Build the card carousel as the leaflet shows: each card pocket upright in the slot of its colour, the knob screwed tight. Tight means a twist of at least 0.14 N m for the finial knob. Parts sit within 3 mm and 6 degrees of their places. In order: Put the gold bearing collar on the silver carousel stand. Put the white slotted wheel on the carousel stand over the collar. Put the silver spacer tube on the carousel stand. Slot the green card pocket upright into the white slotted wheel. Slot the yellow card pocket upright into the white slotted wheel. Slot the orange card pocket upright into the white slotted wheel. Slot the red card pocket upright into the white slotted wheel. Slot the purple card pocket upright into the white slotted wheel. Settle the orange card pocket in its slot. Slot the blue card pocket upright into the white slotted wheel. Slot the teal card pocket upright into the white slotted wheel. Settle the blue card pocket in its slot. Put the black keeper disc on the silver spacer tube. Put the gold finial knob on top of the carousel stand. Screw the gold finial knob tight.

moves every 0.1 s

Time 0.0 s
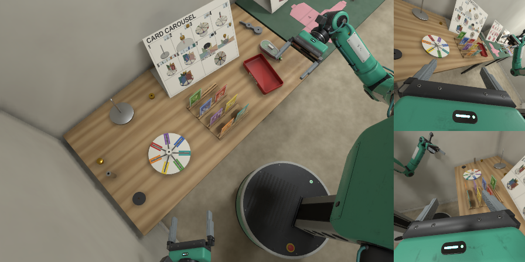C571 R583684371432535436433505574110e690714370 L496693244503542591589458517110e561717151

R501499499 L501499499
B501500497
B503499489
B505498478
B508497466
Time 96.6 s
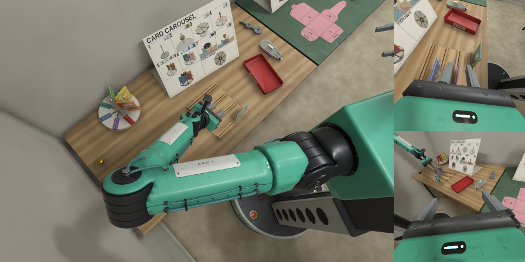C571 R673684401406535504506505600110e747714323 L522722347553564555572500430032e466623255

hold
hold
hold
L500506499500501500492
L499514499500502500486
L498517498500502500500
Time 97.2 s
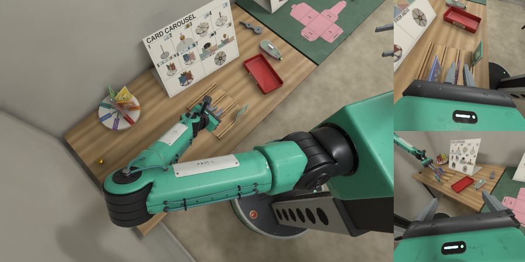C571 R673684401406535504506505600110e747714323 L522726347554564554571500429018e466626255

L499515498500502500500
L500508499
hold
L500499499
hold
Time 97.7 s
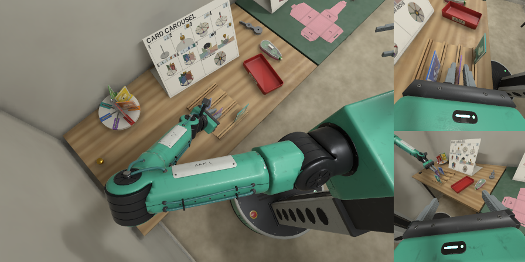C571 R673684401406535504506505600110e747714323 L521730346555564553569500428018e465631255

L500499499500500500482
hold
hold
hold
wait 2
L501488499
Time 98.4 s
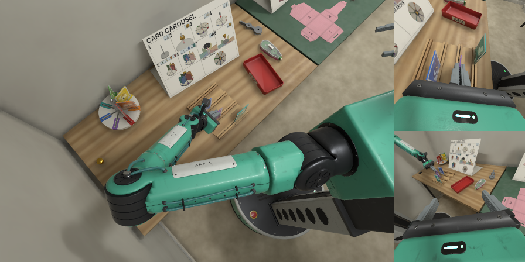C571 R673684401406535504506505600110e747714323 L521730346555564553569500428002e465631255

L500478498
L497478492501499500500e505474495
L492483485500497500500e507474490
L490485483500497500500e508474489
L485487482500496500500e509474488
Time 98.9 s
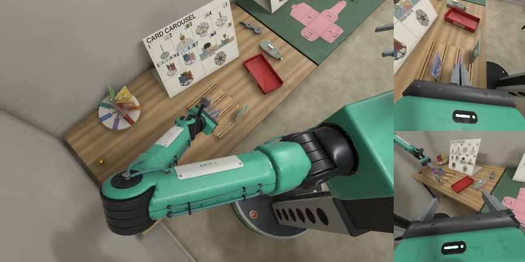C571 R673684401406535504506505600110e747714323 L518720341553564555572500430002e468617251

L471491478500494500500e512477481
L457494478500492500500e513483477
L449496485500491500500e510489482
L445497493500491500500e505492492
L443497497500491500500
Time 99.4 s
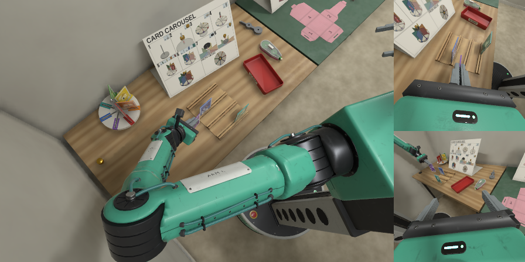C571 R673684401406535504506505600110e747714323 L494716333545564563581500442002e474608242

L443496497500490500500
L444495496500490500500
L444494496500491500500
L445495496500491500500
L444496497500490501500e497504504
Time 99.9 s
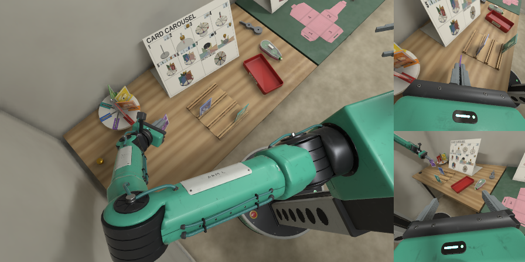C571 R673684401406535504506505600110e747714323 L463714331533564569590499457002e474608241

L444496497500490501500e496506506
L444495496500491500500
L445495496500491500500
L444495498500490501500
L445495503500490501500
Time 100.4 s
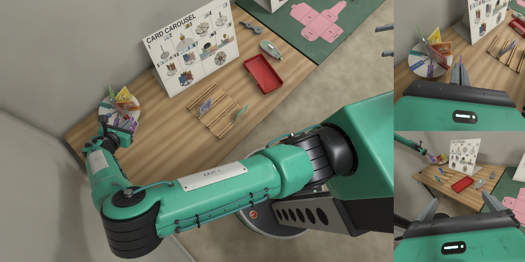C571 R673684401406535504506505600110e747714323 L431712329520564574597499474002e472614244

L449496512500490500500
L458499526500491500500
L469503533501492501500
L484509527
L496511517500498501500
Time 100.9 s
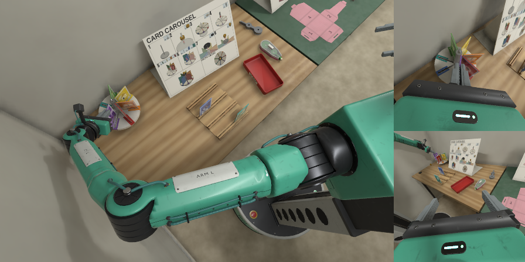C571 R673684402406535504506505600110e747714323 L410714341510564576599499487002e467632248

L501505508
L502500502
hold
hold
hold
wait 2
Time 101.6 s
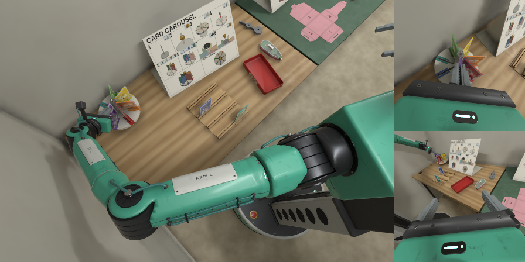C571 R673684401406535504506505600110e747714323 L410716343509564576599500488002e467635248

L502498500
hold
hold
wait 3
L502501500500499500500
L502504502500498500500
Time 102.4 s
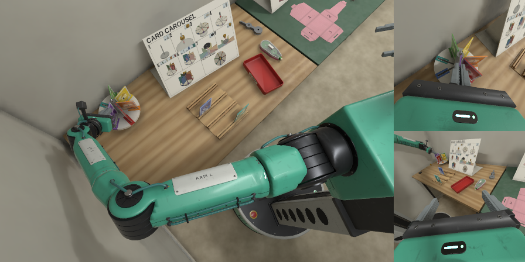C571 R673684401406535504506505600110e747714323 L411716344508564576599500489002e467635248

L501506502
L501506500
L501507499
L501507499
L501507500
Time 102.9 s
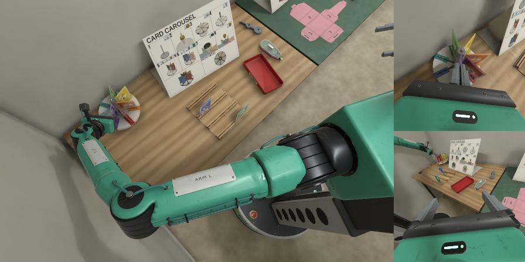C571 R673684401406535504506505600110e747714323 L410721344508564576599500490002e467640248

L501505500
L501502499
hold
hold
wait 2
L501499499500498500500
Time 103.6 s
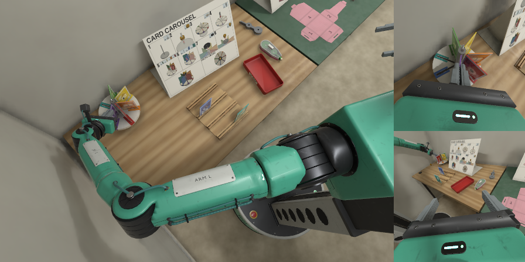C571 R673684401406535504506505600110e747714323 L410722344508564576600500490002e467642248

L501499499500496500500
L502499499500494500500
L504499499500493500500
L505499499500489500500
L507499499499485500500
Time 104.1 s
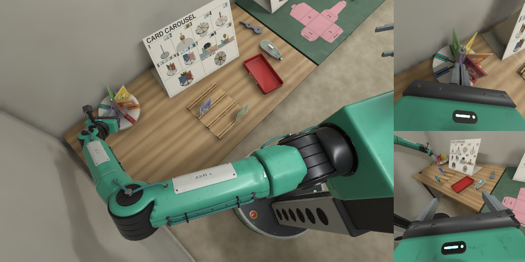C571 R673684401406535504506505600110e747714323 L411722344497563577600500504002e467634248

L508499499499484500500
L507499500500484500500
L507499500500483500500
L507499500500483499500
L507499500500484499500
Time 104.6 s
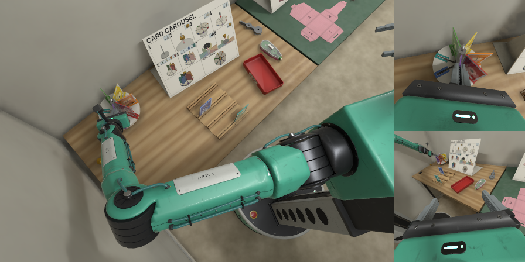C571 R673684401406535504506505600110e747714323 L415722344473564572594500535002e468628245

L507500501499485500500
L507500502499485500500
L507500502500484500500
L507500503500483500500
L506500503500483499500
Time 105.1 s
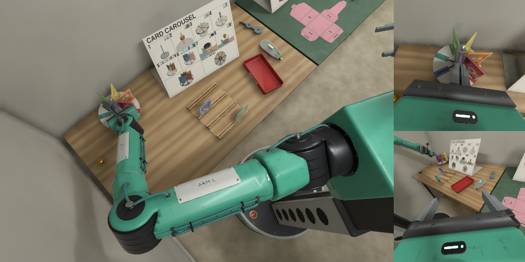C571 R673684401406535504506505600110e747714323 L418722346452564560578501562002e469632242

L505500503500487499500
L503500502500492500500
hold
L501499500501502499500
L501499500500503499500
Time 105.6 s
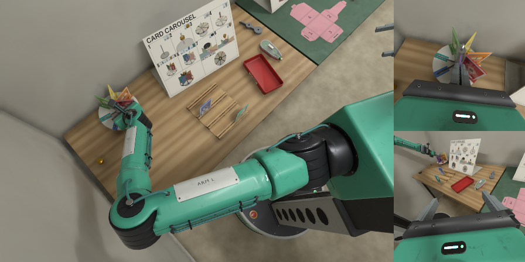C571 R673684401406535504506505600110e747714323 L419722347445564554570500572002e468634243

L501499499500502500500
hold
hold
L501499500500500500514
L501499500500500500507
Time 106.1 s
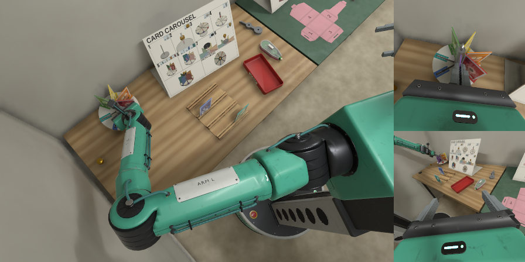C571 R673684401406535504506505600110e747714323 L419722347446564554571500571012e468634243

hold
hold
L501499499
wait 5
L500499499
hold
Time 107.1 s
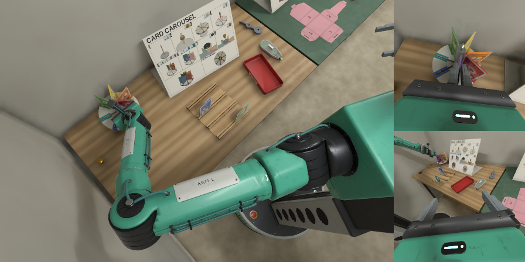C571 R673684401406535504506505600110e747714323 L419722347446564554571500571008e468634243

hold
L501497499500500500509
L502493499500500500514
L503487497
L504480496
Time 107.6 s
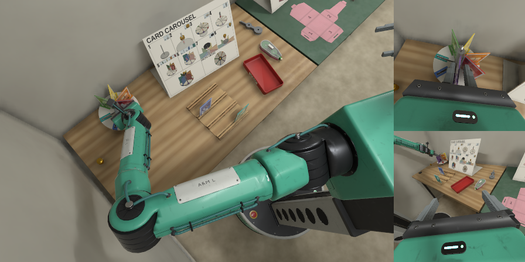C571 R673684401406535504506505600110e747714323 L419719346446564554571500571022e469632242

L504472495
L505468495500500500508
L505473494
L506481494
L504489496
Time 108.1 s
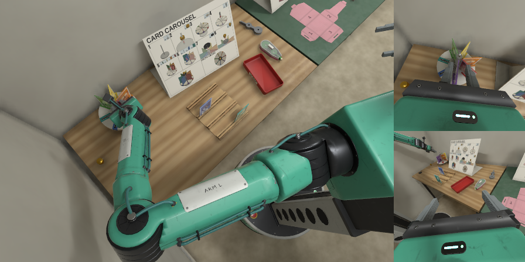C571 R673684401406535504506505600110e747714323 L422706344446564554571500571030e472623237

hold
hold
hold
L501499500
L502498502501501500500
L502494509503503501500
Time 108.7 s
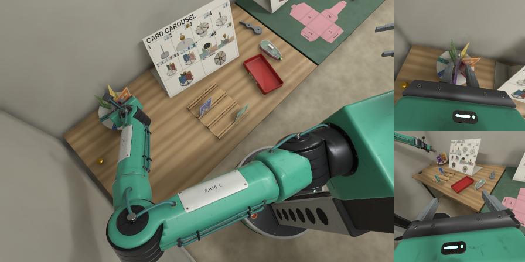C571 R673684401406535504506505600110e747714323 L422705345446564556572499570030e472622237

L502488519505506503500
L503482530508510504500
L506476538510514505500
L510470543512517506500e495511509
L514466547513519507500e494513512
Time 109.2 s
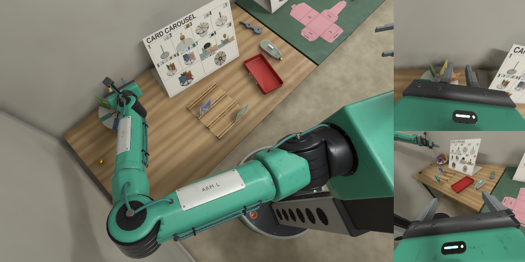C571 R673684401406535504506505600110e747714323 L425693364458547577587496550030e470627240

L519464548513522508500e494517512
L524462547513525508500e494521513
L529463542512526509500e494523514
L531466536509527510500
L531472529506528511500
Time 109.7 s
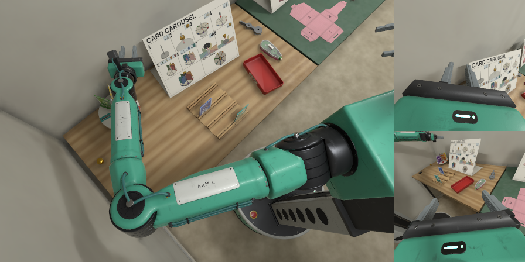C571 R673684401406535504506505600110e747714323 L439675388495526596600507503030e467638247

L528482520502526512500
L524489512500525512500
L517499504496522512500e498528518
L509509497492519512500e500531516
L500519491487515512500e501530516
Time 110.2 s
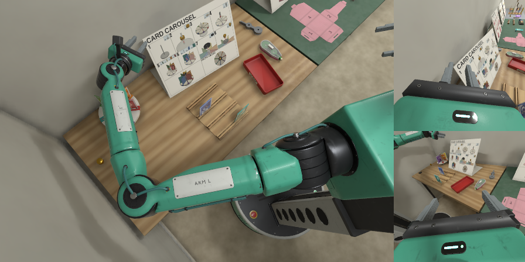C571 R673684401406535504506505600110e747714323 L448675392529537588588526460030e466652256

L492524486485511511500e502529516
L486528481483508509500e503528516
L481531477481505507500e504525515
L478532474480502506500e504522514
L478531471480499505500e504522514
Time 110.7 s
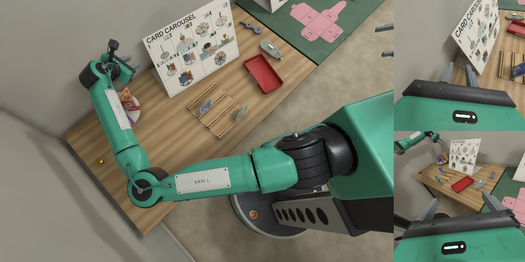C571 R673684401406535504506505600110e747714323 L438692380530568566580520443030e467666263

L479529470481497503500e505521512
L481526470482497501500e505518511
L485523472484497501500e504515510
L488519476486496500500e504512508
L492514480489496500500e503509507
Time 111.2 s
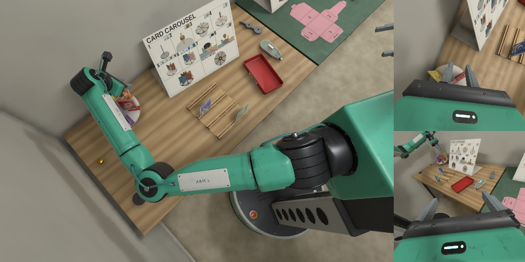C571 R673684401406535504506505600110e747714323 L428705365526586545584503445030e470676268

L495509485492498500500e503507505
L497505490495499500500e501504504
L499501495e500502502
hold
hold
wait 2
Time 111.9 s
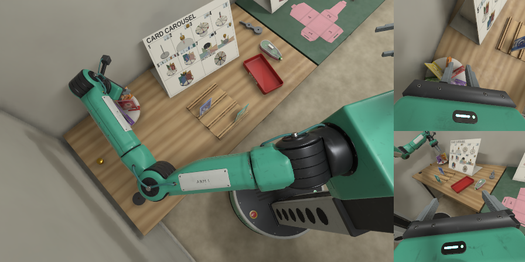C571 R673684401406535504506505600110e747714323 L427707361525588540584500446030e471678269

L498502504
L493506509500499500500
L489510514
L487513515
L491514511
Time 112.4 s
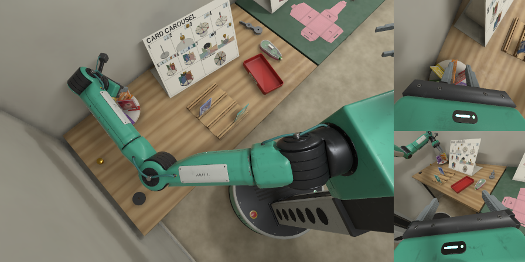C571 R673684402406535504506505600110e747714323 L422712367525588540585500447030e471679278

L496511504
L499506500
L501501499500500501500
hold
hold
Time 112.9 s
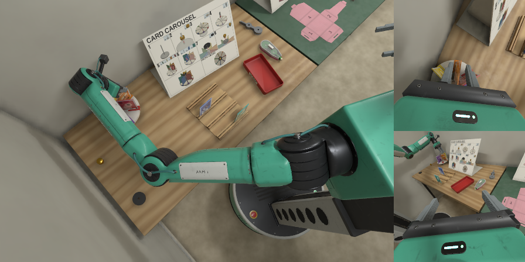C571 R673684401406535504506505600110e747714323 L421716368525588540585500447030e471680279

hold
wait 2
L501505499500499500503
L500511499
L500515498500499500495
L500515498
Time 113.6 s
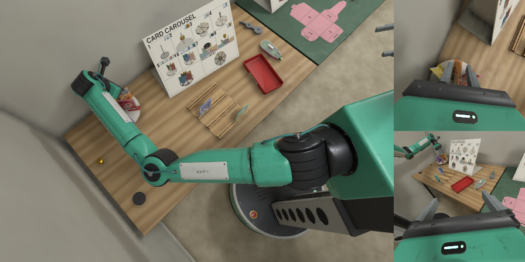C571 R673684401406535504506505600110e747714323 L421720368524588540585500448028e472681279

L499511500
L498504501
hold
L501499499
L501500499500500500472
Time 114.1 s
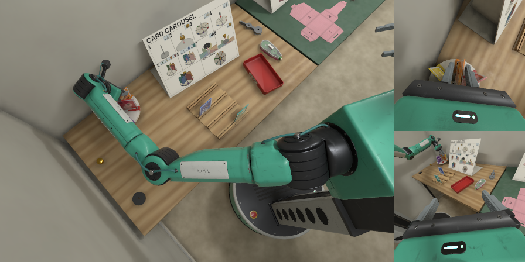C571 R673684401406535504506505600110e747714323 L420724368524588540585500448028e472682280

L501499499
hold
hold
hold
hold
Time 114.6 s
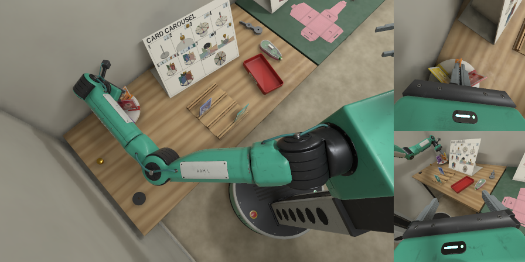C571 R673684401406535504506505600110e747714323 L420724368524588540585500448002e472682280

L501499499500500500507
hold
hold
hold
L501498500
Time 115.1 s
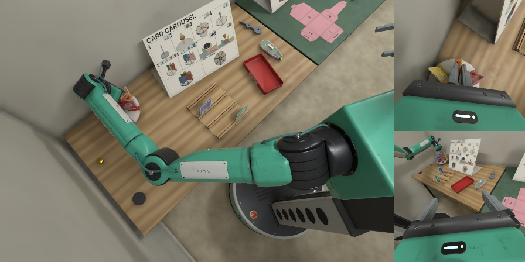C571 R673684401406535504506505600110e747714323 L420724368524588540585500448008e472682280

hold
hold
L501499499
hold
hold
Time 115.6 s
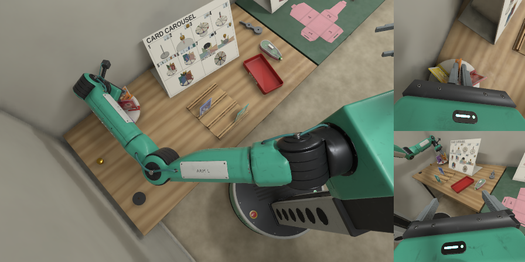C571 R673684401406535504506505600110e747714323 L420724368524588540585500448008e472682280

L501497499500500500509
L501494499500500500514
L501487499
L501482499500500500506
L501482499
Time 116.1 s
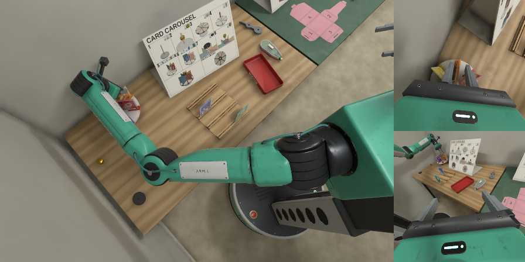C571 R673684401406535504506505600110e747714323 L420718368525588540586500448028e471680280

L501486500
L501492500e501500503
Le502502503
L501499499
hold
L501497499
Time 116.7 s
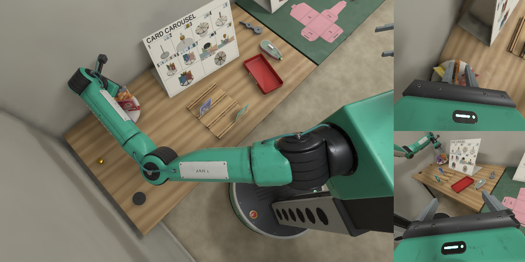C571 R673684401406535504506505600110e747714323 L420716368525588540585500448028e471680280

L505490499
L512483498501501500500
L530488496503502498500
L548497493505503496504e507514467
L555501492506504496500e510517465
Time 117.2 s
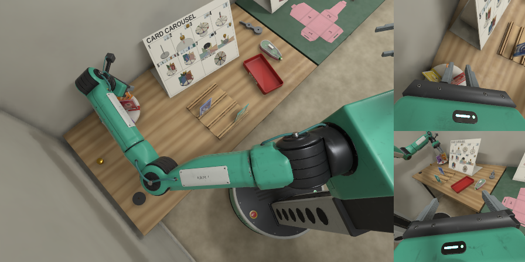C571 R673684401406535504506505600110e747714323 L432712367528586543584500446032e472682271

L557502492506504495500e511517468
L558503493505504495500e513518471
L558503493505505495500e515519475
L558502493506505495500e517520477
L558502492506504495503e519521479
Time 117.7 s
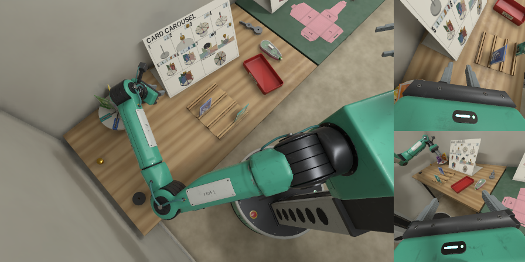C571 R673684401406535504506505600110e747714323 L464713364538579549579499439032e480691254

L558503492506504495500
L558503493506505495496
L557503493506505495500
L556503492505504495500
L555505492505504495500e524521488
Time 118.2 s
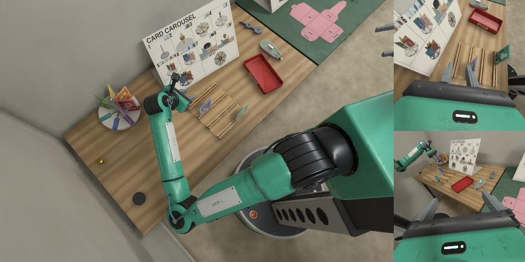C571 R673684401406535504506505600110e747714323 L495715360548570553575500433031e492702244

L550508493505504496500e525521490
L532514496503503497500
L514517498502501498504
L505512499
hold
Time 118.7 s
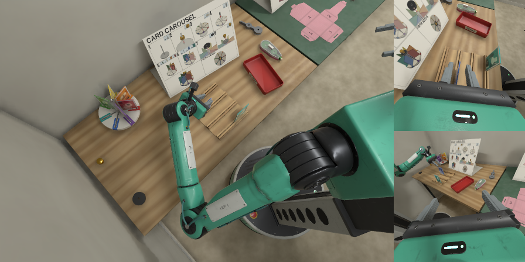C571 R673684402406535504506505600110e747714323 L510722359553564555572500431031e501710240

hold
L500499499500501500504
L500499499500501500504
L500499499500500500497
hold
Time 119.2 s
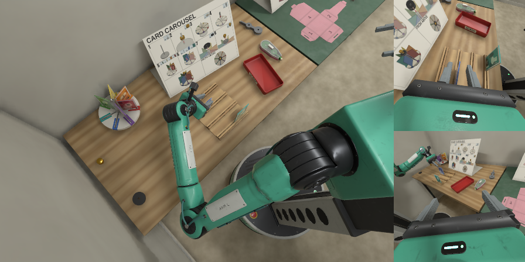C571 R673684402406535504506505600110e747714323 L510722358554564555572500430032e501709240

hold
hold
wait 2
L499507499500501500493
L499515498500502500486
L500517498
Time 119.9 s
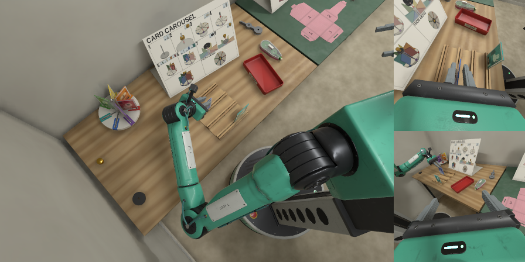C571 R673684402406535504506505600110e747714323 L510727358555564554570500429018e501710240

L500515498500501500500
L500509498
hold
hold
hold
L500499499500500500482
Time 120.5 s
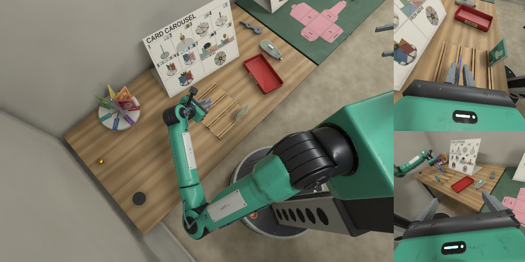C571 R673684401406535504506505600110e747714323 L510730358555564553570500428018e503711240

hold
hold
hold
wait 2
L500489500
L498479499
